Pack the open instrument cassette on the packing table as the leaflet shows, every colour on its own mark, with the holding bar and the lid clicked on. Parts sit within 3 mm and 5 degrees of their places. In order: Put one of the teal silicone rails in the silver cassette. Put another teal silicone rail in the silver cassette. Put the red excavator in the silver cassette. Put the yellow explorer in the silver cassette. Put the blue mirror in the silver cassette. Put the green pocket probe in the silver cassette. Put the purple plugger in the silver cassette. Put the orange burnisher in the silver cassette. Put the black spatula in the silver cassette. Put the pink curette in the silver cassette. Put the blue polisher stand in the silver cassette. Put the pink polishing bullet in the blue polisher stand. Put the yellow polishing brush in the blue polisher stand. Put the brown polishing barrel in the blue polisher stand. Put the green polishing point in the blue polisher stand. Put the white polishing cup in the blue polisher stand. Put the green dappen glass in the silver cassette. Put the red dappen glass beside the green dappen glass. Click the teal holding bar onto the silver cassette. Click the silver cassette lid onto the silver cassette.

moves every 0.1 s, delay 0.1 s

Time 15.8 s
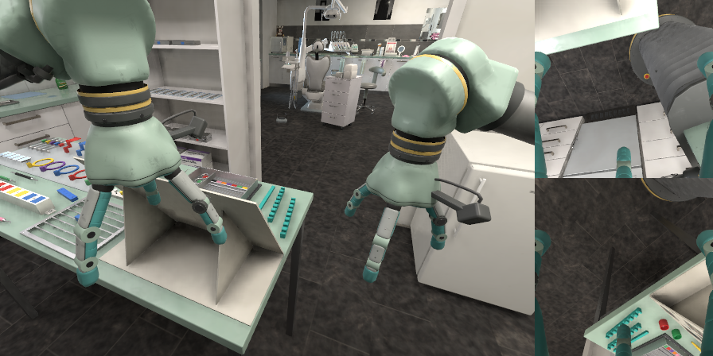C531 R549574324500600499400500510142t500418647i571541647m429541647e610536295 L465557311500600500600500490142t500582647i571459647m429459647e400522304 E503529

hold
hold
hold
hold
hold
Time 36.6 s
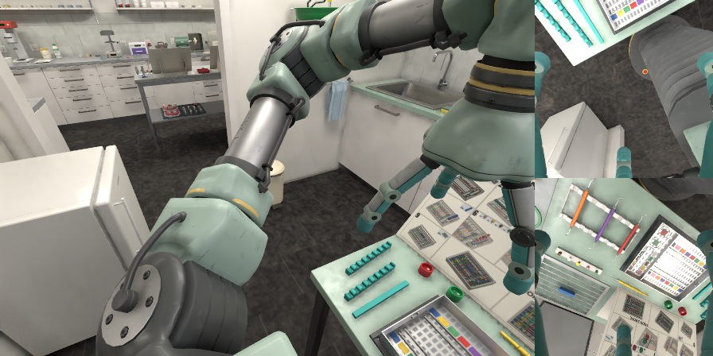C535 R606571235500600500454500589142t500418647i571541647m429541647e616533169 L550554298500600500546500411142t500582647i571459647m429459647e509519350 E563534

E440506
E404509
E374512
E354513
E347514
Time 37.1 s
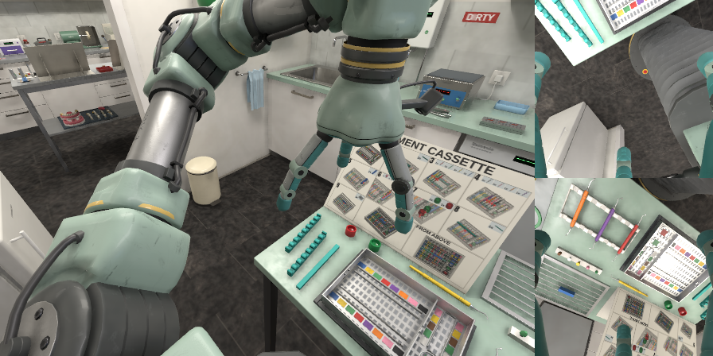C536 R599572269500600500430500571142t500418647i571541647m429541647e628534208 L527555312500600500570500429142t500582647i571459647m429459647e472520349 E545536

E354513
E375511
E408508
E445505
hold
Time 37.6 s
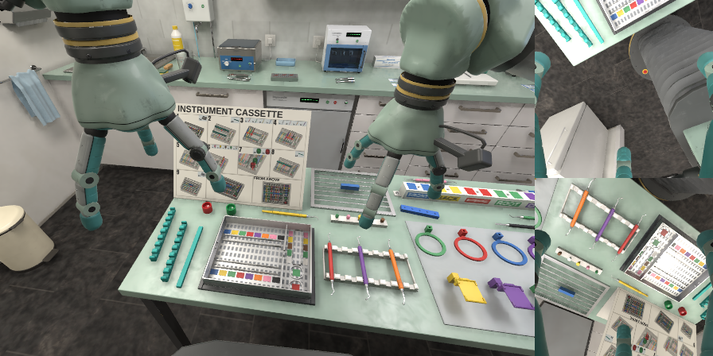C540 R545567324500600499400500509142t500418647i571541647m429541647e606529296 L462551310500600500600500491142t500582647i571459647m429459647e396515304 E503540

hold
hold
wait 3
L498504502t500499501i498501501m502501501
L495511505t500494502i492505503m508505503
L489521511500499500500t500497500i497502500m503502500
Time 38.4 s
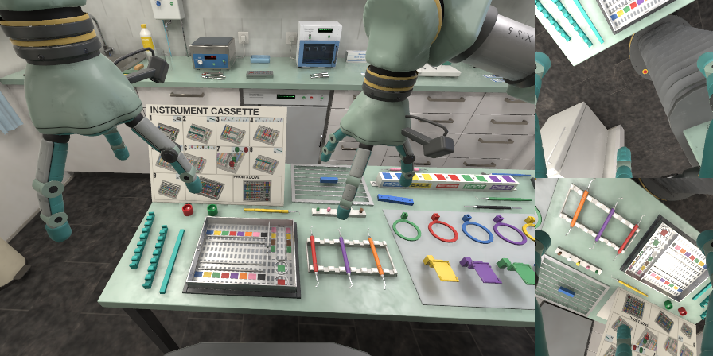C540 R539567328500600499400500501142t500418647i571541647m429541647e602529305 L457550307500600500600500500142t500582647i571459647m429459647e392515295 E500540

L485529515t500493499i494503499m506503499
L480537519500498500500t500491498i493504498m507504498
L477541520500498500500t500491499i492505499m508505499
L476544521500498500500t500492500i491505500m509505500
L477543521501498500500t500493500i490506500m510506500
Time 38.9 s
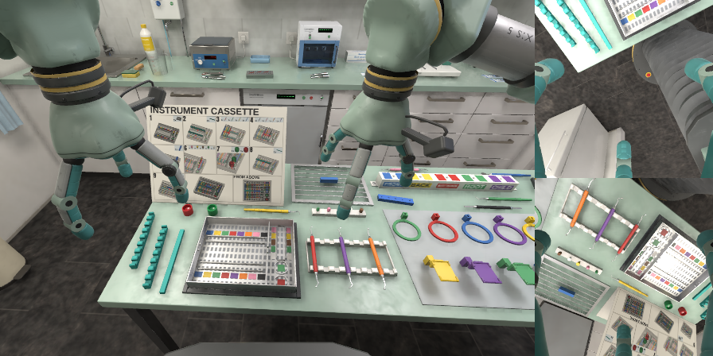C540 R539567328500600499400500501142t500418647i571541647m429541647e602529305 L450563314500600499600500502121t500569646i559466647m441466647e386524294 E500540

L477543522501498500500t500494500i490506500m510506500
L478542522501498500500t500493500i490506500m510506500
L478541523t500493500i490506500m510506500
L478541523500498500500t500492500i490506500m510506500
L478542523t500492500i490506500m510506500
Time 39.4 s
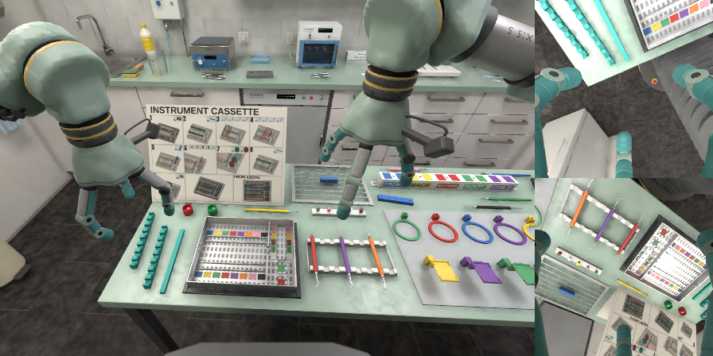C540 R539567328500600499400500501142t500418647i571541647m429541647e602529305 L441580323500600499600500504095t500560647i546474647m454474647e379536292 E500540

L479544522501498500500t500491500i489506500m511506500
L480545520501498501500t500492500i489506500m511506500
L482545518501498501500t500488500i494503500m506503500
L485547515t500488500i495503500m505503500
L489549513501499500500t500488500i497502500m503502500
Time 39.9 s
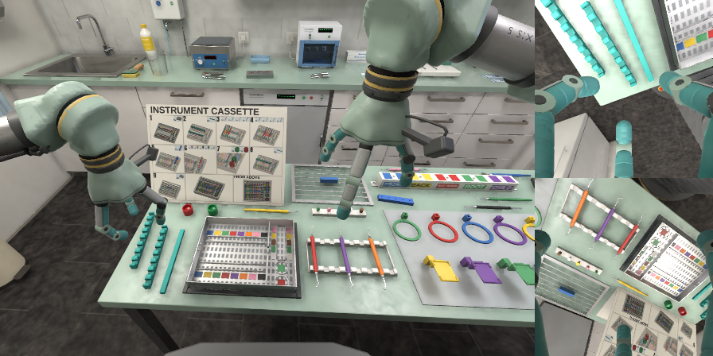C540 R536567328500600499400500500142t500418647i571541647m429541647e599529306 L430599333500600499600500507062t500547647i531482647m469482647e374546290 E500540

L494547508t500497499i494503498m506503498
L496541504t500490497i484509494m516509494
L499531500t500498500i498501500m502501500
L500523499t500491499i493504498m507504498
L501513499t500500502i508496503m492496503
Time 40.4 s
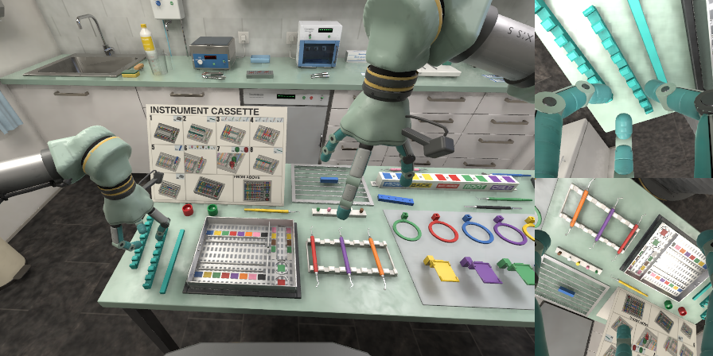C540 R536567328500600499400500500142t500418647i571541647m429541647e599529306 L426620337500600499600500508033t500530645i519489644m481489644e373556290 E500540

hold
Li507496502m493496502
Lt500501500
hold
hold
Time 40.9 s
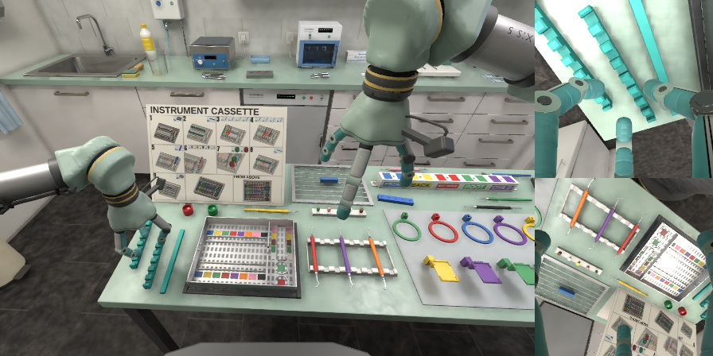C540 R539567328500600499400500501142t500418647i571541647m429541647e602529305 L428624338500600500600500508044t500530647i526485647m474485647e376558291 E500540

hold
L501498498
L501497498
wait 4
L500500499
L501503499
L501505499
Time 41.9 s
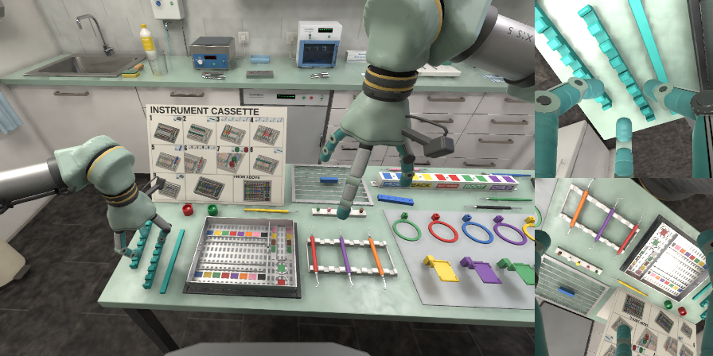C540 R539567328500600499400500501142t500418647i571541647m429541647e602529305 L428623338500600500600500508045t500530647i526485647m474485647e376558291 E500540

L501506499
L501506500
L500506500
L501506499
L500506499
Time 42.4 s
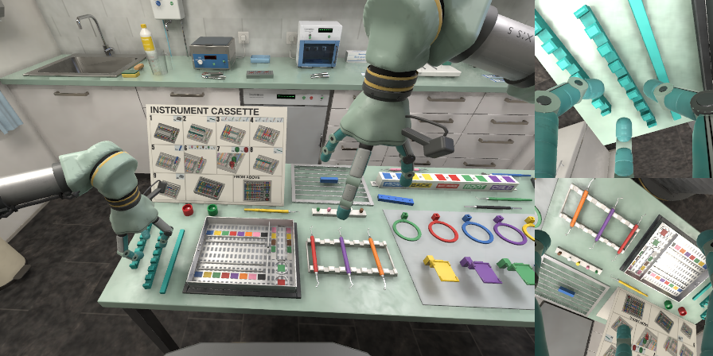C540 R539567328500600499400500501142t500418647i571541647m429541647e602529305 L428627338500600500600500508045t500530647i526485647m474485647e376559291 E500540

L501506499
L500506499
L500505499
L500505499
L500505499
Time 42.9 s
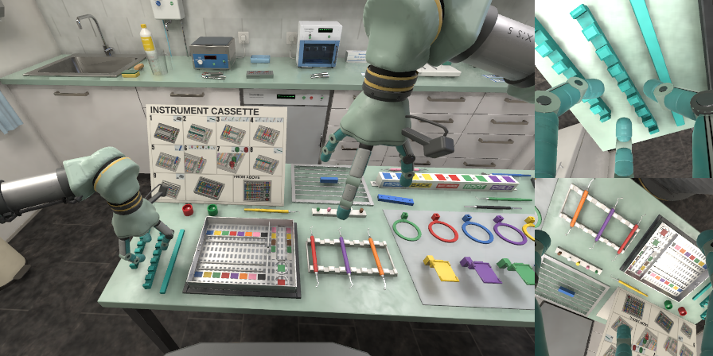C540 R539567328500600499400500501142t500418647i571541647m429541647e602529305 L428629338500600500600500508045t500530647i526485647m474485647e376561291 E500540

L500506499
L500506499
L500506499
L501506499
L501506500
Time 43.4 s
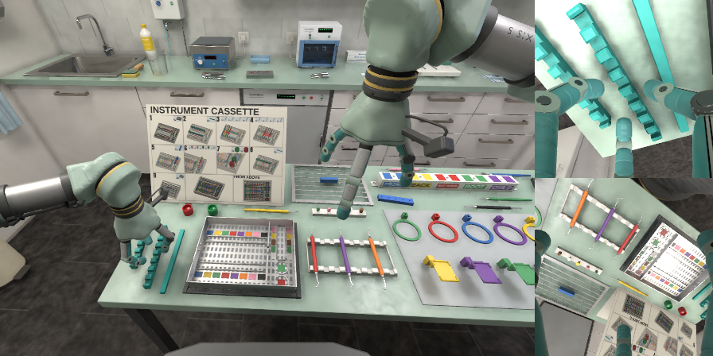C540 R539567328500600499400500501142t500418647i571541647m429541647e602529305 L428632338500600500600500508045t500530647i526485647m474485647e376562291 E500540

L501506500
L501506500
L501506500
L501505500
hold
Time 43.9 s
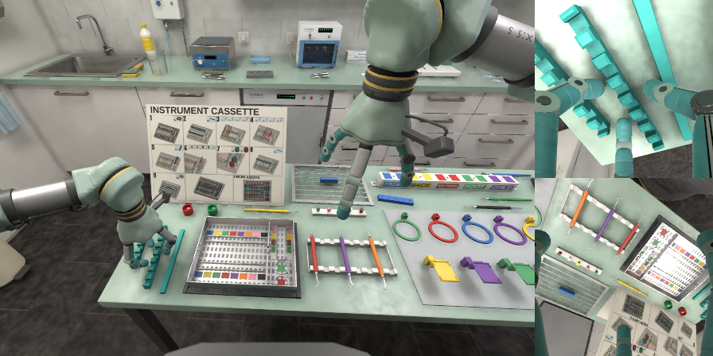C540 R539567328500600499400500501142t500418647i571541647m429541647e602529305 L428636338500600500600500508045t500530647i526485647m474485647e377564291 E500540

L500500499
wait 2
Lt500499500i499500500m501500500
Lt500495500i496502500m504502500
hold
Lt500495500i496503500m504503500
Lt500499499i498501499m502501499
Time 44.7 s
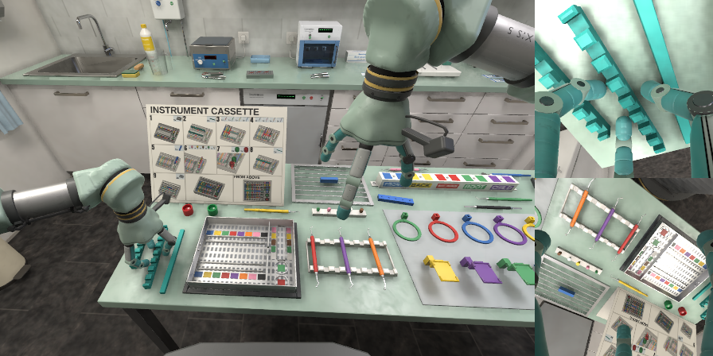C540 R539567328500600499400500501142t500418647i571541647m429541647e602529305 L428636338500600500600500508040t500527647i524486647m476486647e377564291 E500540

Lt500495499i493504498m507504498
Lt500501500i499500500m501500500
Lt500496499i495503498m505503498
Lt500501501i501500501m499500501
Lt500497499i496502499m504502499
Lt500498501i499500502m501500502
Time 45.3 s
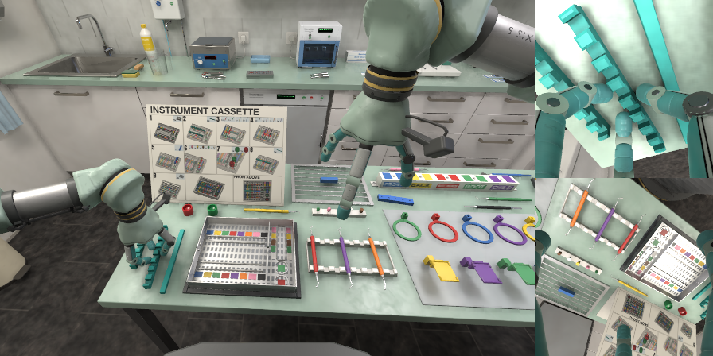C540 R539567328500600499400500501142t500418647i571541647m429541647e602529305 L428636338500600500600500508027t500523646i518489646m482489646e377564291 E500540

Lt500496501i498501501m502501501
Lt500497501i498502501m502502501
Lt500495500i496502500m504502500
Lt500495498i494504497m506504497
Lt500491495i489507493m512507493
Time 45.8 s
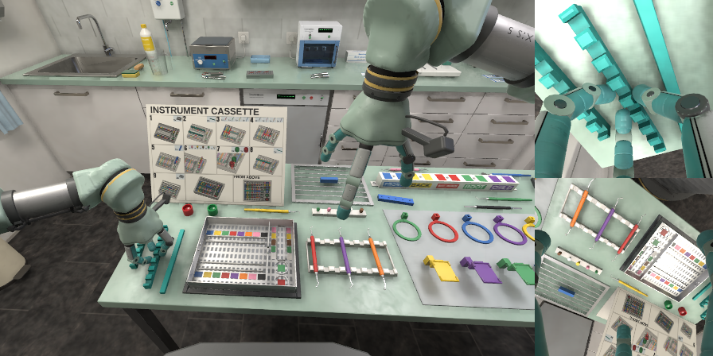C540 R539567328500600499400500501142t500418647i571541647m429541647e602529305 L428636338500600500600500508021t500519647i516491647m484491647e377564291 E500540

Lt500489494i487508492m514509492
Lt500489494i489508493m511508493
Lt500489495
Lm509508494
hold
Li490509494
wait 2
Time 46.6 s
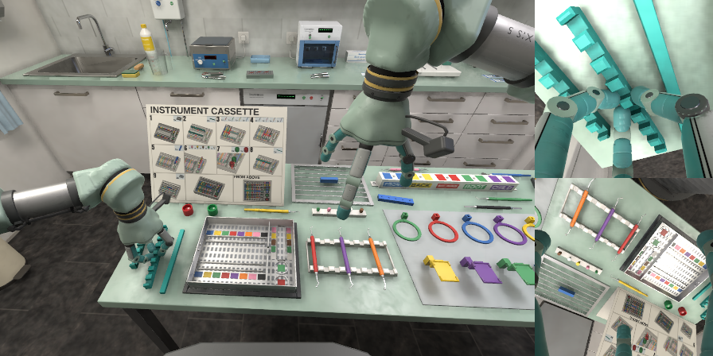C540 R539567328500600499400500501142t500418647i571541647m429541647e602529305 L428636338500600500600500508011t500516646i510492644m491493644e377564291 E500540

L500491499500499500500
L500482499500497500500
L502470500500495500500
L505463500500493500500
L512465501500489500500
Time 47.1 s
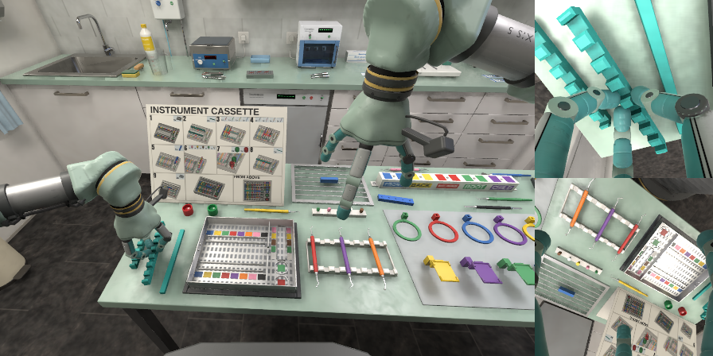C540 R536567328500600499400500500142t500418647i571541647m429541647e599529306 L426631338500600500599500512011t500517646i509493644m491493644e374563290 E500540

L519472502500484500500
L524483504500480500500i491510494m508508495
L525489505500478500500
L527493505500478500500
L528495504500478500500
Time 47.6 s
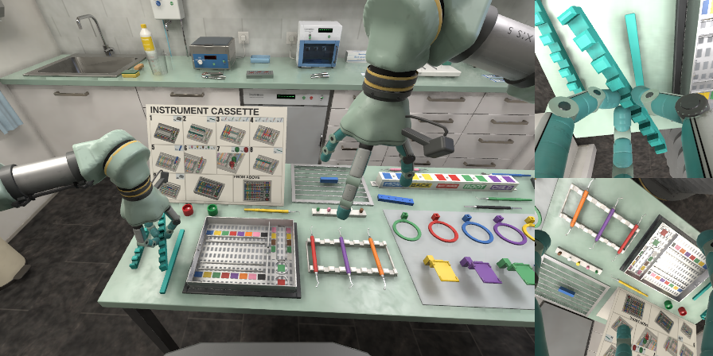C540 R539567328500600499400500501142t500418647i571541647m429541647e602529305 L436621340500600500593500536011t500517646i509493644m491493644e380559296 E500540

L529497503500478500500
L529499503500478500500
L530500503500478500500
L531500503500477500500
L531498505500477500500
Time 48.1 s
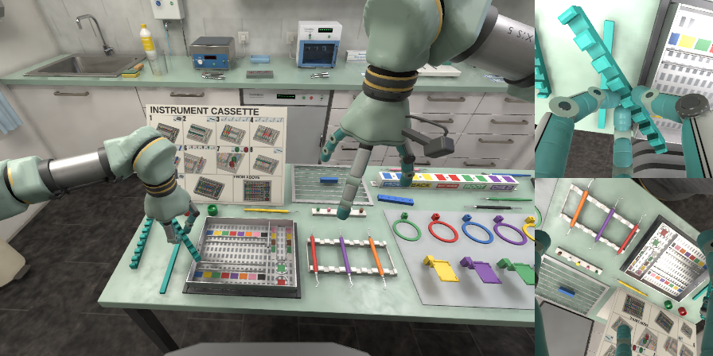C540 R539567328500600499400500501142t500418647i571541647m429541647e602529305 L448621342500600500577500564011t500517646i509493644m491493644e388561303 E500540

L530498506500477500500t500488494i492511493m507509494
L529498506500478500500
L528498504501478500500
L529498504501478500500e526511514
L530498505501478500500
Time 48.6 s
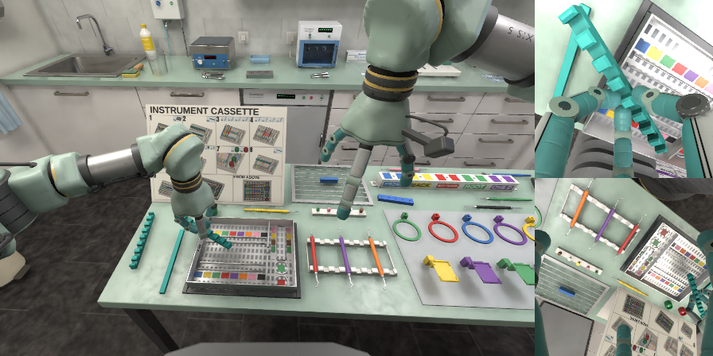C540 R539567328500600499400500501142t500418647i571541647m429541647e602529305 L460621345500600500554500584011t500517646i510493644m491493644e398564310 E500540

L531498505500478500500
L530499505500478500500
L528499504500478500500
L525501503500478500500
L522504502501482500500m506509495
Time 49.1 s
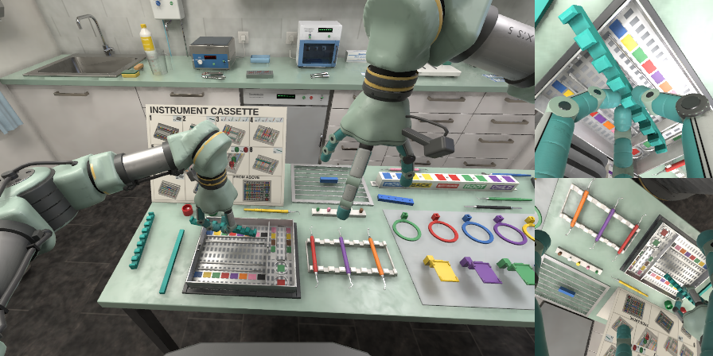C540 R539567328500600499400500501142t500418647i571541647m429541647e602529305 L473621347500600500521500598011t500517646i510493644m491493644e410567315 E500540

L519508501501487500500
L511512500
L505515500
L499511499
L499506499500500499500
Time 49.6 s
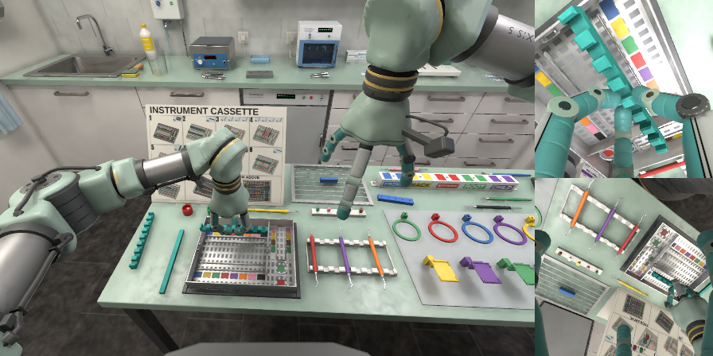C540 R539567328500600499400500501142t500418647i571541647m429541647e602529305 L479626348500600501507499600011t500517646i509493644m491494644e416571317 E500540

hold
hold
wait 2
Li493511493m505508496
L499499499
hold
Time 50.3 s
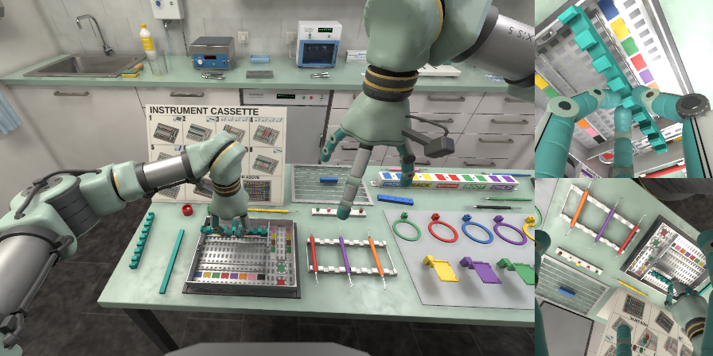C540 R539567328500600499400500501142t500418647i571541647m429541647e602529305 L479627348501600501507499600011t500517646i509493644m491494644e416573316 E500540

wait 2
L500499499
L500500500499499501500
L500501501
L500502501
L499503500500499500500
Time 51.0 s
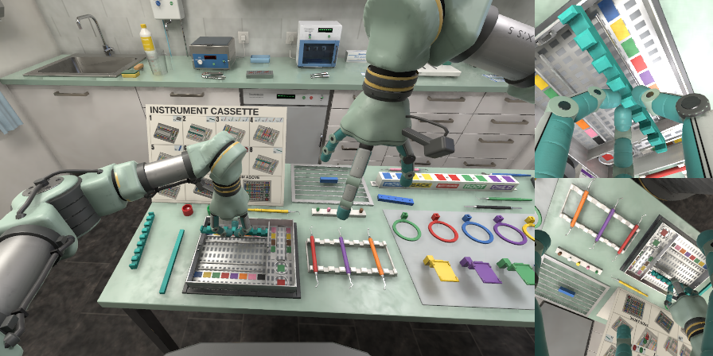C540 R539567328500600499400500501142t500418647i571541647m429541647e602529305 L479627348500600500506500600011t500517646i510494644m491494644e416573317 E500540

L499504499
L499504499
L500503499
L500502499t500487494i494512494m504509497
L500501499
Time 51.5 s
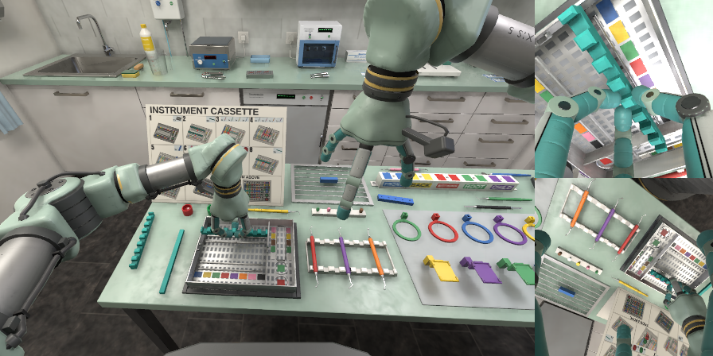C540 R539567328500600499400500501142t500418647i571541647m429541647e602529305 L479629349500600500505500600011t500517646i509494644m491494644e417574316 E500540

hold
hold
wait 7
L499499499500500499500
L500499498500500498500
L500501498
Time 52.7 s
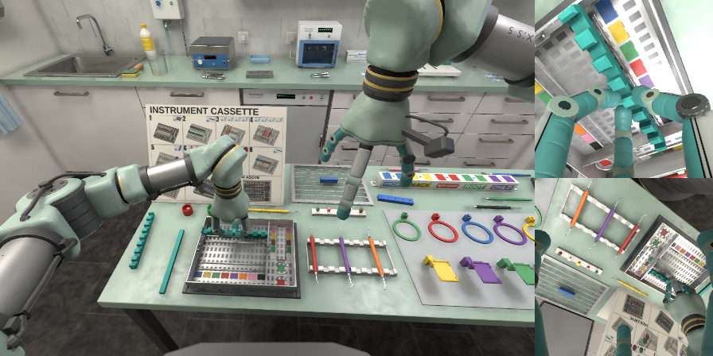C540 R539567328500600499400500501142t500418647i571541647m429541647e602529305 L479630349500600500505500600011t500518646i510494644m491494645e417574316 E500540

L500502498
L500502498500501499500
hold
L500500498
hold
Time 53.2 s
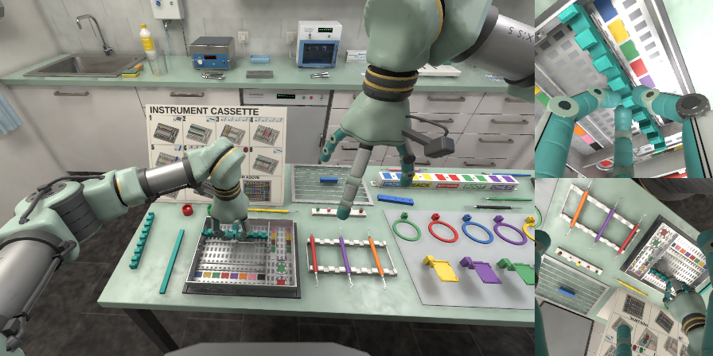C540 R539567328500600499400500501142t500418647i571541647m429541647e602529305 L479631348502600499506501600011t500518646i510494644m491494645e416575316 E500540

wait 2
L500499499
L500500499
L500501499
L500503499i494512494m503509496
L500504499
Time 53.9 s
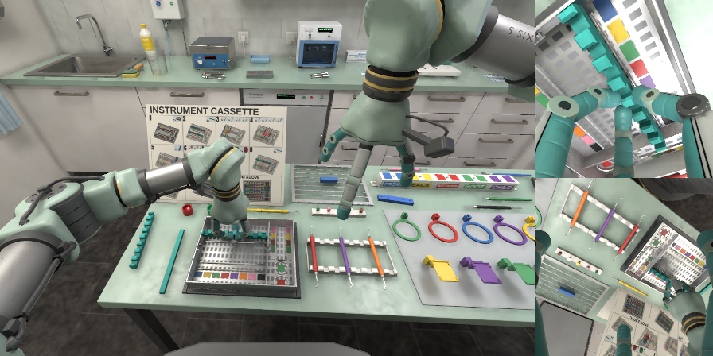C540 R539567328500600499400500501142t500418647i571541647m429541647e602529305 L479631348502600499506501600011t500518646i510494644m491494645e416576316 E500540

L500505499
L500504499
L499504499
L499504499
L500504499
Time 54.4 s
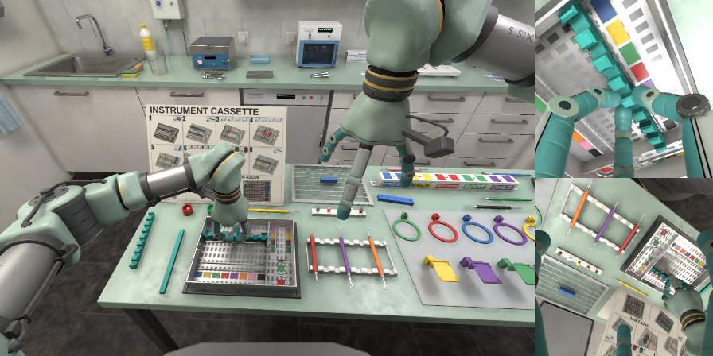C540 R539567328500600499400500501142t500418647i571541647m429541647e602529305 L479634348502600499506501600011t500518646i510494644m491494645e416577315 E500540

L500504499
L500503499
L500502499
L500499499
hold
hold
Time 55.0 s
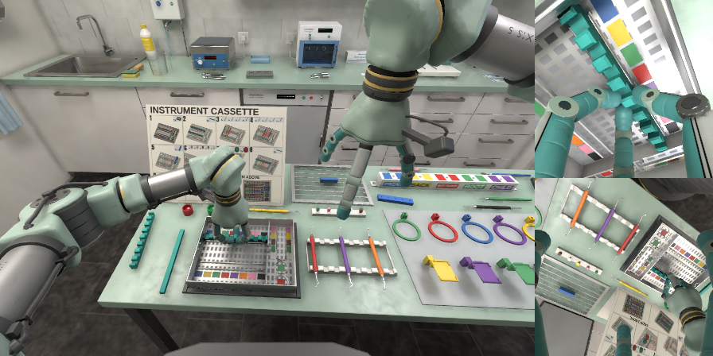C540 R539567328500600500400500501142t500418647i571541647m429541647e602529305 L479635349502600499506501600011t500518646i510494644m491494645e416578315 E500540

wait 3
Lt500488494i495509495m502508496
Lt500495498i498504498m501503499
Lt500501500i501500500m499500500
Lt500502500i502499500m498499500
L500499499t500503500i503498500m497498500
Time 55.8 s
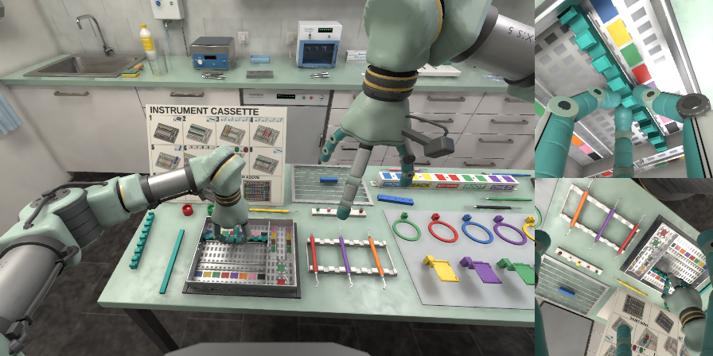C540 R539567328500600499400500501142t500418647i571541647m429541647e602529305 L479635348502600499506501600012t500519647i510494644m490494644e416578315 E500540

Lt500504499i504498500m495498500
Lt500508500i510494501m487493502
Lt500506500i510495502m484492503
Li509496502m482491503
Li505498501m493497501
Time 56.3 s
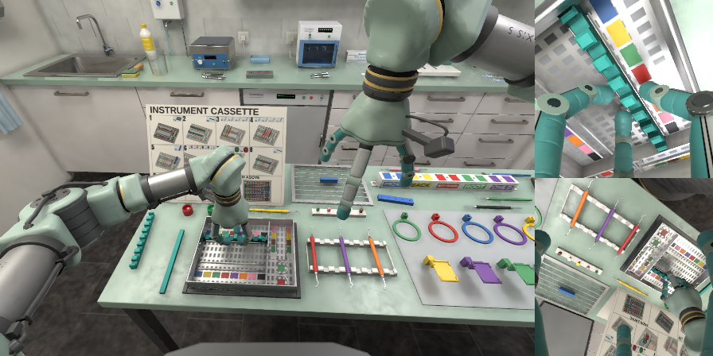C540 R539567328500600499400500501142t500418647i571541647m429541647e602529305 L479635348502600499506501600032t500527646i519488645m481488645e416578315 E500540

Lm500500501
hold
Lm502501500
hold
hold
L500491499
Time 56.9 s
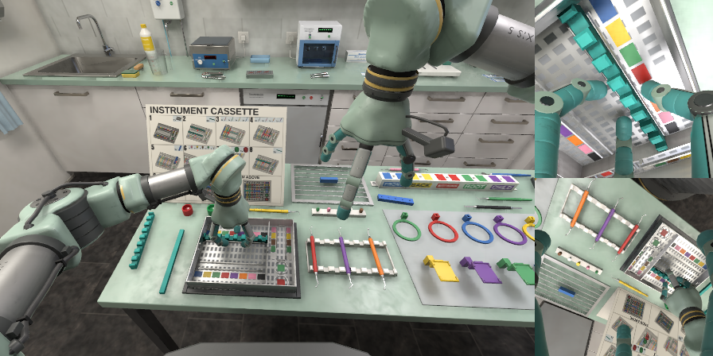C540 R539567328500600499400500501142t500418647i571541647m429541647e602529305 L479635348502600499506501600040t500528646i524486646m475486647e416578315 E500540

L500482499500501501500
L499469498501503501500
L496461497501505501500
L488462497501509501500
L480468499500513501500
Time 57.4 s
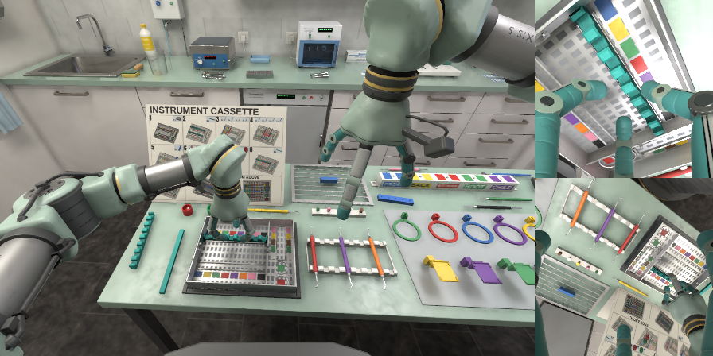C540 R539567328500600499400500501142t500418647i571541647m429541647e602529305 L479628348501600500509500600039t500528646i524486646m476486647e416573316 E500540

L472479499500518501500
L469487499500520500500
L466493500500522500500
L466497500500522500500t500501500i501499500
L465498500500522500500
